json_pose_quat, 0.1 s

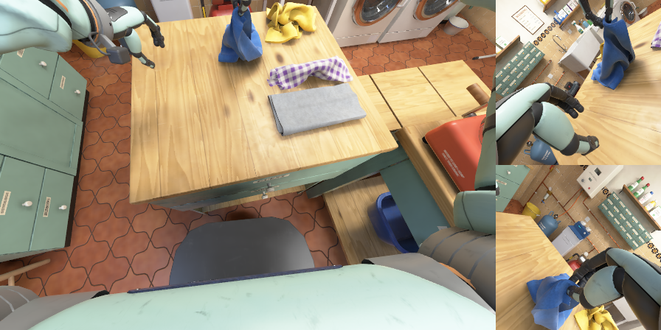R 638 -39 1001, 24 8 -97, 91 31 26, 1, tips 13 35 102, 18 50 105, 4 48 104. L 583 160 953, 24 -10 -97, -89 37 -26, 40, tips 12 -13 104, 17 -65 105, 3 -65 105. Base. Head -6 54. Camera 197 -7 1221, 34 -6 -94, -10 -100 3
{"right": {"position": [0.638, -0.039, 1.001], "rotation": [0.075, 0.576, 0.807, 0.105], "gripper": 0.001, "thumb": [0.013, 0.035, 0.102], "index": [0.018, 0.050, 0.105], "middle": [0.004, 0.048, 0.104]}, "left": {"position": [0.583, 0.160, 0.953], "rotation": [0.071, -0.549, 0.826, -0.110], "gripper": 0.040, "thumb": [0.012, -0.013, 0.104], "index": [0.017, -0.065, 0.105], "middle": [0.003, -0.065, 0.105]}, "base": [0.000, 0.000, 0.000], "head": [-0.100, 0.949]}

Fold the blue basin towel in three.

{"right": {"position": [0.635, -0.033, 1.026], "rotation": [0.086, 0.587, 0.797, 0.113], "gripper": 0.000, "thumb": [0.015, 0.052, 0.095], "index": [0.017, 0.034, 0.098], "middle": [0.004, 0.043, 0.102]}}
